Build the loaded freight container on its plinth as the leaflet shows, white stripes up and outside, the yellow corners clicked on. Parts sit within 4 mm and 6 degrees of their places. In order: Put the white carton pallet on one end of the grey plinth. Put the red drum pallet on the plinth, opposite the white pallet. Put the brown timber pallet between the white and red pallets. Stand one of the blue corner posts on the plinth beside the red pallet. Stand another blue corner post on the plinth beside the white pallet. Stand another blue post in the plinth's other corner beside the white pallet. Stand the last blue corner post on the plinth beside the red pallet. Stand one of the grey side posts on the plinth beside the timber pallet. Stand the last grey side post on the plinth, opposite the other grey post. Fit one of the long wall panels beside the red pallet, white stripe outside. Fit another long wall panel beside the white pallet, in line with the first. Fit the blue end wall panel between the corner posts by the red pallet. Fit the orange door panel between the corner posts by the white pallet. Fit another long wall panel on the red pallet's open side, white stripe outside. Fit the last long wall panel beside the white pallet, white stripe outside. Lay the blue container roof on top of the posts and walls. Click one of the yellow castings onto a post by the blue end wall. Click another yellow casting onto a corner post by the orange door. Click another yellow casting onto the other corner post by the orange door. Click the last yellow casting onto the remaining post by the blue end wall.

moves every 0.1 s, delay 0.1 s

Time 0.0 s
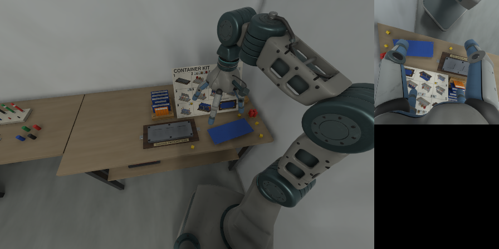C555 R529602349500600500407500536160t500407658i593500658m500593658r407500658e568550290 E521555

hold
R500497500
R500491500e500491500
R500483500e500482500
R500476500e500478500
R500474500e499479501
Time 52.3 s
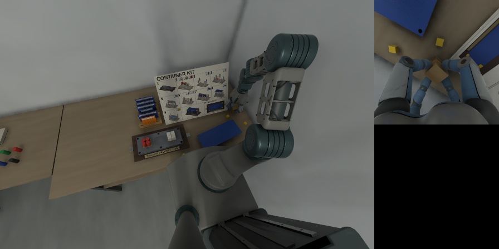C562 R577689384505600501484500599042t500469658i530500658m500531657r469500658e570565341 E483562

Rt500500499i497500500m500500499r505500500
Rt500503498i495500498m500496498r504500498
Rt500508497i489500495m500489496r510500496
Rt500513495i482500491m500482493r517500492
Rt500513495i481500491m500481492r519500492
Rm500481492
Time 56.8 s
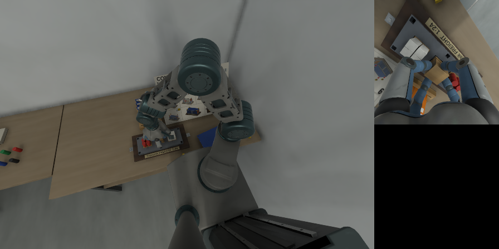C562 R460680327498600504404499474038t500472657i527500658m500529657r472500657e507559319 E483562

R499504502
R500504501
R500504500
R500504500
R500504500
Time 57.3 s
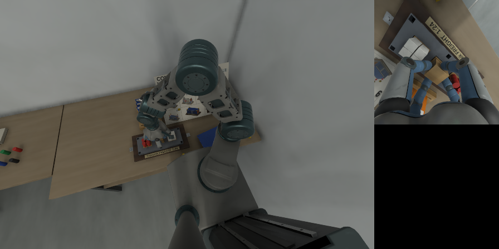C562 R460682327498600503404499474038t500472657i527500657m500529657r472500657e505560320 E483562

R500504500
R500504500
R500502500
R500500500t500509497i485501494m500484494r515501494
Ri485501494r515501494
Ri485501494r515501494
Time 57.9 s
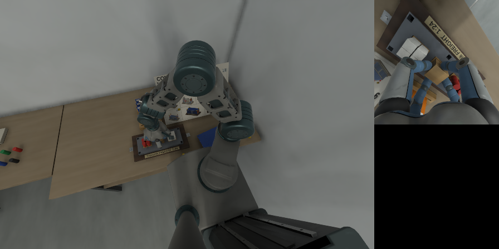C562 R460683327498600503404499474040t500471657i527500658m500530658r471500657e504560320 E483562

Ri485501493r515501494
hold
hold
Rt500505498i491501496m500490496r509501496
Rt500501500i498500500m500498500r502500500
Rt500498500i502500500m500502500r498500500
Rt500496500i504500500m500504500r496500500
Rt500496500
hold
hold
Ri501500500
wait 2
R501497500
R501489500t500498500
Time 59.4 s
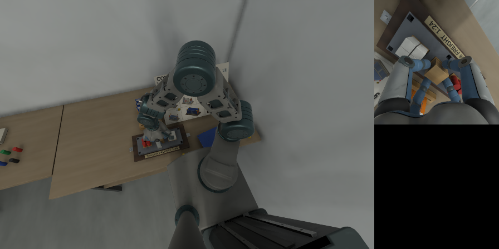C562 R460683327498600503404499474047t500468657i531500658m500534658r468500657e504560320 E483562

R501482500t500499500i502500500
R500480499r499500500
R500484499
R500492500
R500498500
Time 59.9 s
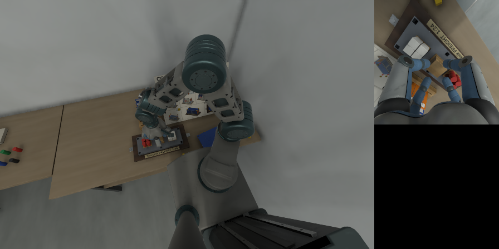C562 R460675327498600503404499474048t500466657i533500658m500534658r467500657e510557319 E483562

hold
hold
hold
R496497513t500503500i496500500m500496500r503500500
R491493528499502500500t500512500i487500500m500488500r511500500
R486490543499509498500m500488500r511500500
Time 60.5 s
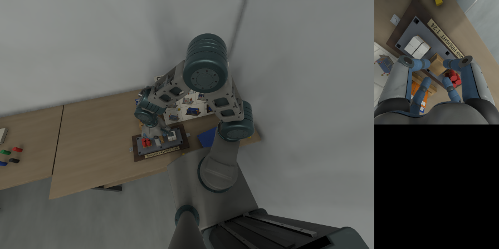C562 R460674329498600503404499474047t500467657i533500658m500533658r467500657e510557320 E483562

R483488553499517497500t500502499i497500499m500497499r502500499
R480487559499526496500t500505498i491500496m500491496r509500497
R480487561499533495500t500502500i496500499m500497499r502500500
R480488558499536494500t500507498i490500497m500490497r509500497
R481488554500536494500t500509496i487500494m500487494r512500494
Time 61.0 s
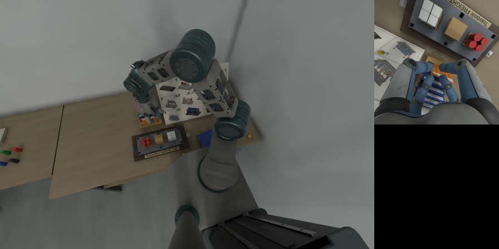C562 R451668357505600500401505510023t500478656i519500656m500520655r479500656e502561333 E483562

R481489552501537495500t500500501i503500502m500502502r500500502e476522527
R482489552502537496500t500499501i501500501m500502501r500500501
R487490552502536497500t500496503i508500504m500508504r493500504
R491492551503534498500i505500502r496500502
R502494550504531500500m500503502
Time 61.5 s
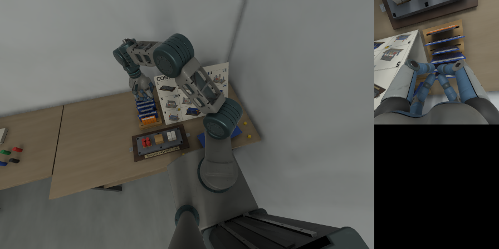C562 R442661385512599494430513571017t500481656i516500656m500517655r483500656e489572348 E483562

R512495549505528502500
R524494545505524504500
R532491539505519506500
R537486532504510506500
R537485523503503505500
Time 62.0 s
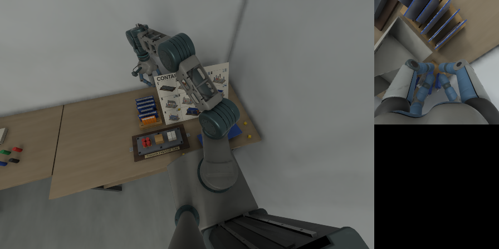C562 R450658410505600496472505596022t500480657i520500657m500520657r480500657e493576359 E483562

R526494515502500503500
R515504508501500502500
R506506503
hold
hold
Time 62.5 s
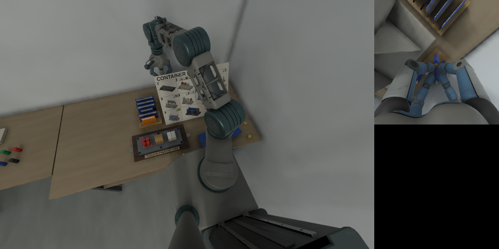C562 R462656417500600499475501597022t500480657i520500657m500520657r480500657e503573361 E483562

R500500500
hold
R500497500
hold
R499510500501499499500
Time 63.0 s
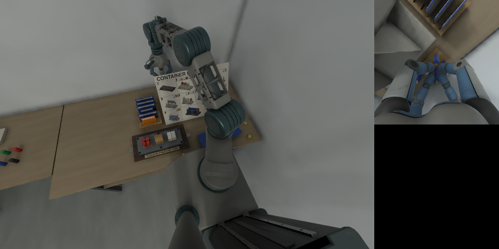C562 R462655417500600499474500597022t500480657i520500657m500520657r480500657e503573361 E483562

R500524500e498511503
R500529499
R501526500
R500523500
R500520500
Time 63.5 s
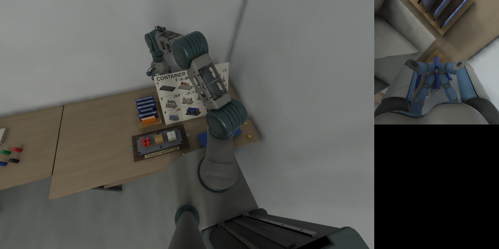C562 R462667417501600500474500596022t500480657i520500657m500520657r480500657e502577362 E483562

R501512500
hold
hold
hold
Rt500505500i496500500m500495500r505500500
hold
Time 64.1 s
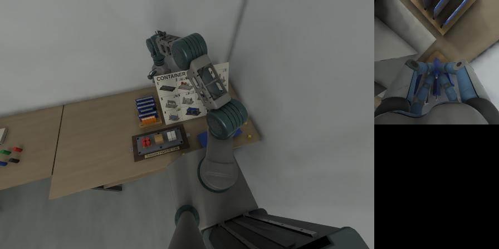C562 R462671417500600500474500596021t500480657i520500657m500520657r480500657e502579363 E483562

Rt500505500i496500500m500495500r505500500
Rt500505500i496500500m500495500r505500500
Rt500501500i499500500m500498500r501500500
Rt500505497i493500496m500492496r507500496
Rt500509494i486500492m500485491r514500492
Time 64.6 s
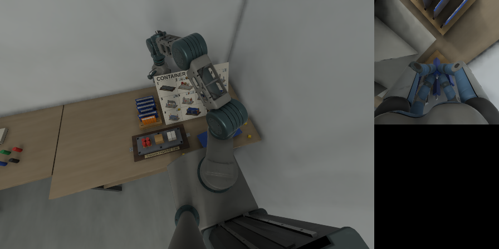C562 R462671417500600500474500596013t500484658i517500658m500516659r484500658e502579363 E483562

Rt500512493i482500490m500481489r518500490
hold
Ri484500491m500483490
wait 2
R499488500t500517490i475500484m500474483r525500483
R498476499t500522486i468500477m500467476r532500476
R490470495m500466476r533500476
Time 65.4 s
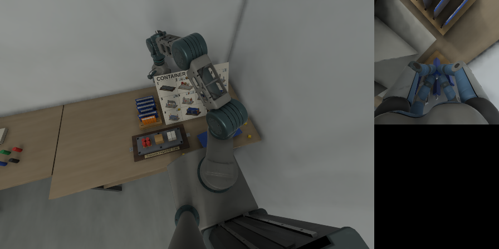C562 R462670417500600500474500596010t500486657i515500656m500515657r486500657e502578363 E483562

R480471489500500499500i468500477
R468473483501499498500
R462475478
R460477472
R461480466
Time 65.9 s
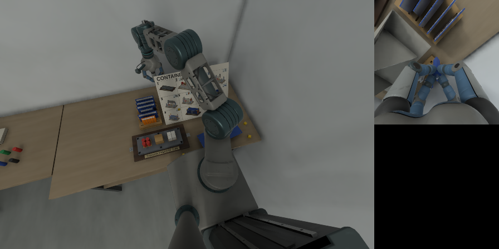C562 R450655411502600502473499596009t500486656i515500656m500514657r487500656e495573357 E483562

R460481460
R460483455499500500500e484496480
R465488449498500501500e490494480
R473493445497500502500
R483500441497500503500
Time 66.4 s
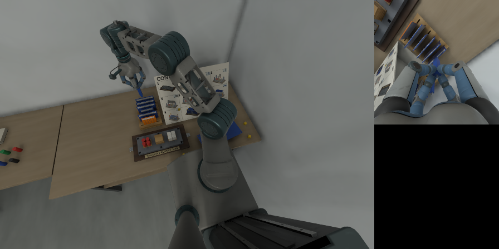C562 R428645385501600500473500596009t500486656i515500656m500514657r487500656e486568344 E483562

R493507438496500504500
R503512438494500505500
R510514439492500505500
R514515439491500505500
R516516439490500505500
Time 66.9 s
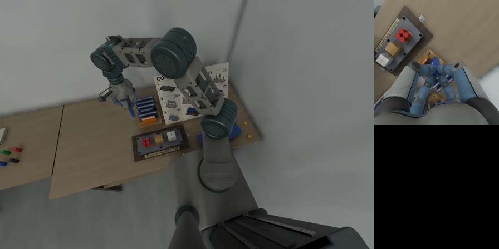C562 R426650352494599492473506596009t500486656i515500656m500514657r487500656e495560333 E483562

R519515440490500505500
R520515442490500505500e522495488
R520516446491500504500
R518517452492500503500
R512518468494499502500
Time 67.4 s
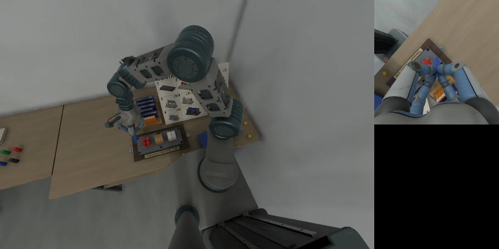C562 R434657324486597478472517594009t500486656i515500656m500514657r487500656e503557328 E483562

R506518485
R503511496
R501504499m500466475
hold
hold
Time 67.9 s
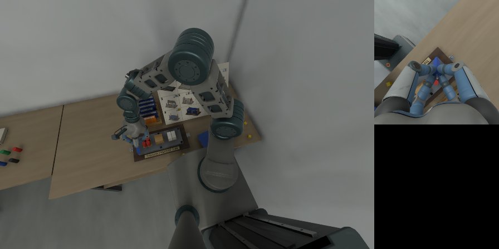C562 R438664315485595473471522593009t500486656i515500656m500514657r487500656e502557326 E483562

R500503501501500501500
R500506501
R500507500501500501500
R500505501
R501503502
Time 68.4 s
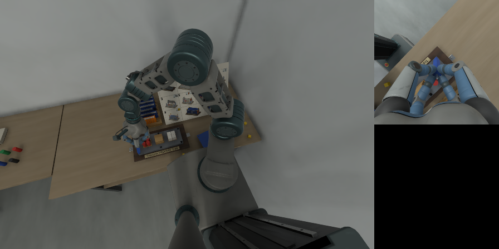C562 R438666315484595474471520593009t500486656i515500656m500514657r487500656e502558326 E483562

R503501504
R503500505501500500500
R501500503502500499500
R498501496506500496500
R494501490511500493500
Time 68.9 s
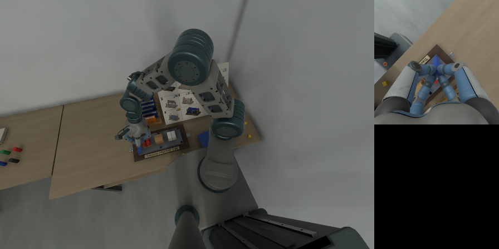C562 R438667317484596476471519594009t500486656i515500656m500514657r487500656e502558326 E483562

R491501485514500492500
R490503483515500492500
R492505484513500493500
R494507488510500494500
R496507494
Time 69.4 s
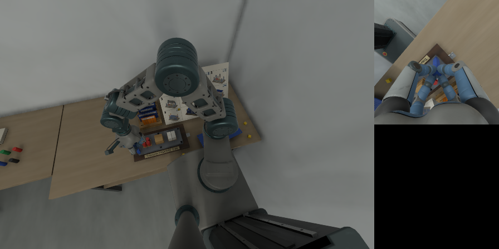C562 R435668310497600497472502596009t500487656i515500656m500514657r487500656e493558316 E483562

R499505498502500499500
hold
hold
Rt500520487m500466474
R500501500
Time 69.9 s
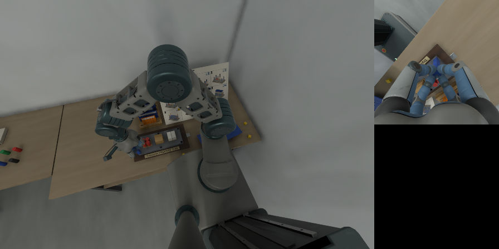C562 R434670309500600502472498596009t500487656i515500656m500514657r487500656e490559314 E483562

Rt500516491i475500484m500473482r525500483
Rt500506497i491500495m500490495r509500495
Rt500499500i501500500m500501500r499500500
Rt500497500i503500500m500503500r497500500
Rt500496500i504500500m500504500r496500500
hold
Rm500503500r497500500
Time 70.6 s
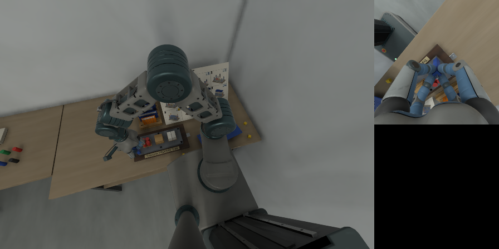C562 R434670309500600502472498596016t500483656i518500656m500518657r483500657e489559314 E483562

Rt500498500m500503500r497500500
Rt500498501i502500501
Rt500498501r498500501
R500498500t500498501r498500501
R500488500
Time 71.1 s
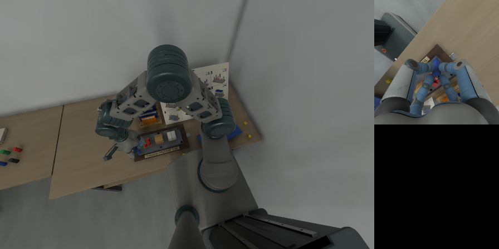C562 R434670309500600502472498596023t500479657i521500657m500521657r479500657e489559314 E483562

R500478501i501500500
R501476508
R503482518500501500500
R505492535499502499500
R506499550499504499500
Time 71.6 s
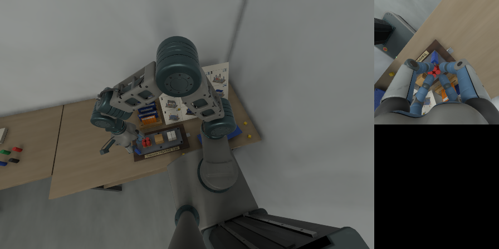C562 R435661314499600502473498596024t500478657i522500657m500521657r478500658e495556316 E483562

R506504560499510499500
R506505563498516499500
R504504564498521498500
R502503565498524498500
R499502565499526497500e490517531
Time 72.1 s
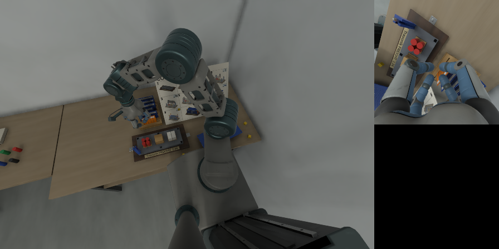C562 R437662347502600498499502600024t500478657i522500657m500521657r478500658e495558328 E483562

R498501565499527497500e488521533
R496500565499529497500
R495499564499530497500
R500499564500530496500
R508498562501530497500
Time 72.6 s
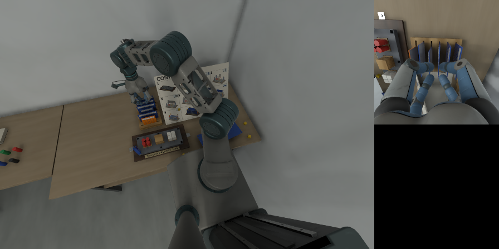C562 R436663381506600492550504586024t500478657i522500657m500521657r478500658e488569346 E483562

R518498556503528498500
R528497549503526499500
R536496539503523499500
R543496532504521500500
R548495527504520501500
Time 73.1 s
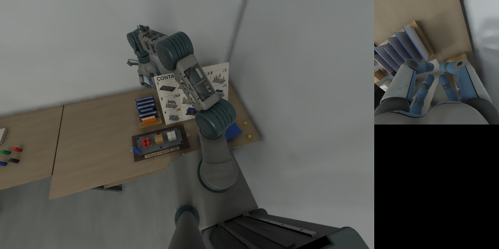C562 R450661408505600492585499552024t500478657i522500657m500522657r478500658e490576359 E483562

R551493524504519501500e537490504
R551491522504515502500
R549489520504511502500
R544486516503506502500
R538486512502502501500
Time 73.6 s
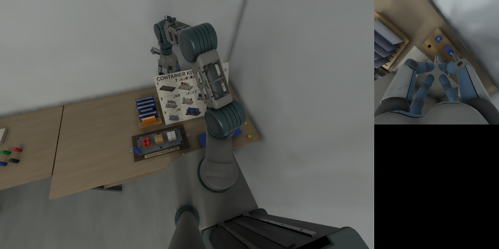C562 R476657420501600499596500526024t500478657i522500657m500522657r478500658e508570362 E483562

R527494508
R516504504
R506506502
hold
hold
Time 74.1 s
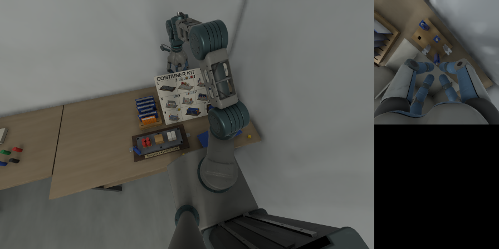C562 R487656423500600500597500526024t500478657i522500657m500522657r478500658e516568361 E483562

R500500500
R500502500
R500511501
R499521502501500500500
R499527501
R500526500
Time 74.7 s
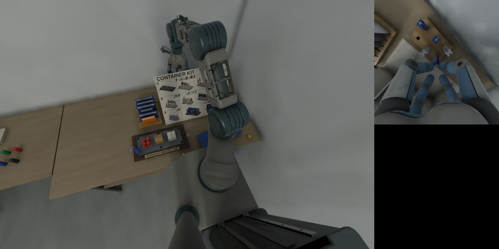C562 R486662424500600500597500526024t500478657i522500657m500522657r478500658e515571363 E483562

R500523500
R500520500
R500512500
hold
hold
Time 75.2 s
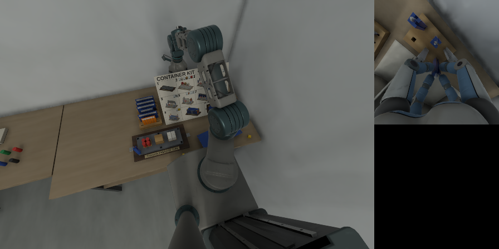C562 R486672424500600500597500526024t500478657i522500657m500522657r478500658e514574365 E483562

Rt500505500i495500500m500496500r505500500
hold
Rt500505500m500496500r505500500
Rt500505500i495500500m500496500r505500500
Rt500505500i495500500m500496500r505500500
